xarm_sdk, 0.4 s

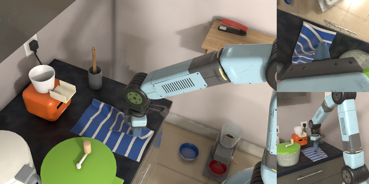R 504 -340 98, -1 0 -100, 27 96 0, 2. Camera 790 291 1024, -28 -64 -72, -93 35 6
arm.set_servo_cartesian([504.4, -340.1, 97.6, -179.8, -0.3, 164.6])
arm.set_gripper_position(17)

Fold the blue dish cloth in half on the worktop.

arm.set_servo_cartesian([506.8, -335.1, 93.5, -179.9, 0.1, 166.0])
arm.set_gripper_position(49)
